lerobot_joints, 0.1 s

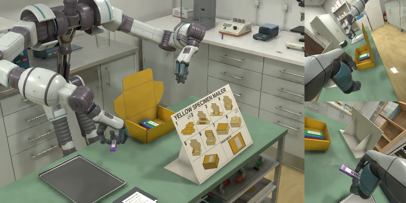R joints 102 60 -100 87 102 -42 -21, 776 -349 995, 0 0 -100, 75 67 0, 9, tips 24 37 133, 26 77 135, 9 55 81. L joints 57 52 -30 105 91 -80 -35, 651 246 1082, 2 -8 -100, -32 94 -9, 44, tips 21 -26 153, 30 -90 155, 6 -90 154. Torso joints 529. Base. Camera 1962 -1328 1905, -63 65 -42, 72 69 -2
{"right_j1.pos": 102.5, "right_j2.pos": 59.7, "right_j3.pos": -100.5, "right_j4.pos": 86.7, "right_j5.pos": 102.1, "right_j6.pos": -41.7, "right_j7.pos": -21.5, "right_grip.pos": 7, "right_thumb_x.pos": 24.4, "right_thumb_y.pos": 36.8, "right_thumb_z.pos": 133.0, "right_index_x.pos": 26.4, "right_index_y.pos": 77.2, "right_index_z.pos": 134.6, "right_middle_x.pos": 8.6, "right_middle_y.pos": 54.8, "right_middle_z.pos": 81.1, "left_j1.pos": 57.5, "left_j2.pos": 51.6, "left_j3.pos": -29.7, "left_j4.pos": 104.8, "left_j5.pos": 91.0, "left_j6.pos": -79.6, "left_j7.pos": -35.0, "left_grip.pos": 37, "left_thumb_x.pos": 20.8, "left_thumb_y.pos": -26.1, "left_thumb_z.pos": 152.7, "left_index_x.pos": 30.1, "left_index_y.pos": -90.4, "left_index_z.pos": 154.5, "left_middle_x.pos": 5.7, "left_middle_y.pos": -90.4, "left_middle_z.pos": 154.2, "t1.pos": 528.5, "forward.pos": 0.0, "left.pos": 0.0, "turn_left.pos": 0.0}

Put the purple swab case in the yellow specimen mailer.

{"right_j1.pos": 101.7, "right_j2.pos": 58.5, "right_j3.pos": -98.9, "right_j4.pos": 87.9, "right_j5.pos": 105.7, "right_j6.pos": -43.7, "right_j7.pos": -28.3, "right_grip.pos": 0, "right_thumb_x.pos": 24.9, "right_thumb_y.pos": 39.6, "right_thumb_z.pos": 132.1, "right_index_x.pos": 27.2, "right_index_y.pos": 74.8, "right_index_z.pos": 134.0, "right_middle_x.pos": 8.6, "right_middle_y.pos": 54.8, "right_middle_z.pos": 81.0, "left_j1.pos": 57.5, "left_j2.pos": 51.7, "left_j3.pos": -29.6, "left_j4.pos": 104.9, "left_j5.pos": 91.0, "left_j6.pos": -79.5, "left_j7.pos": -35.0, "left_grip.pos": 37, "left_thumb_x.pos": 20.9, "left_thumb_y.pos": -25.8, "left_thumb_z.pos": 152.7, "left_index_x.pos": 30.0, "left_index_y.pos": -90.2, "left_index_z.pos": 154.5, "left_middle_x.pos": 5.7, "left_middle_y.pos": -90.5, "left_middle_z.pos": 154.2, "t1.pos": 528.6, "forward.pos": 0.1, "left.pos": 0.1, "turn_left.pos": 0.0}
